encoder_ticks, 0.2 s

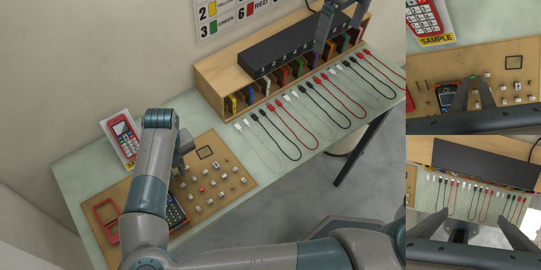R joints 115 29 -86 106 -64 98 -100, 514 -93 276, 0 0 -100, 0 -100 0, 128. L joints 95 63 -100 104 -89 84 36, 570 418 27, 0 0 -100, -9 -100 0, 22. Torso joints 655. Base. Camera 155 559 904, 46 -27 -85, -60 -80 -7
3356,2373,1067,3258,1315,3167,915,128,3134,2770,909,3233,1034,3009,2453,22,655,0,0,2048

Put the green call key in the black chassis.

3355,2374,1067,3258,1314,3167,914,128,3129,2768,908,3230,1030,3002,2452,22,655,0,0,2048
